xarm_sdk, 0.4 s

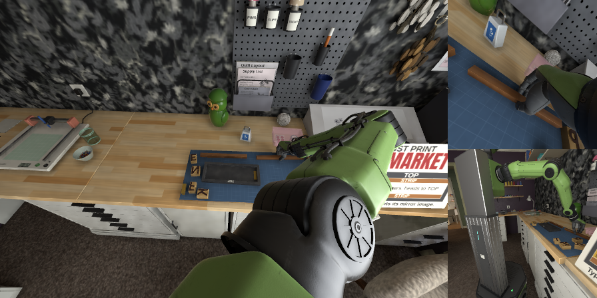R 236 -662 767, 0 0 -100, 68 -74 0, 14, tips 15 32 124, 23 61 125, 6 61 125, -10 41 59. Base. Head -48 50. Camera 101 -58 1471, 43 -48 -77, -74 -67 0
arm.set_servo_cartesian([235.8, -662.4, 767.2, -180.0, 0.2, 42.5])
arm.set_gripper_position(120)
arm.move_thumb(15.4, 32.1, 123.7)
arm.move_index(23.4, 60.7, 124.6)
arm.move_middle(6.3, 60.6, 124.5)
arm.move_ring(-9.9, 40.7, 58.6)
base.move(0.0, 0.0, 0.0)
head.move(-48.0, 49.9)

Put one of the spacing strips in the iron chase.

arm.set_servo_cartesian([235.5, -661.8, 807.5, -180.0, 0.2, 42.6])
arm.set_gripper_position(1)
arm.move_thumb(16.3, 43.8, 119.9)
arm.move_index(22.8, 55.8, 123.3)
arm.move_middle(6.0, 54.9, 121.9)
arm.move_ring(-9.9, 41.7, 56.4)
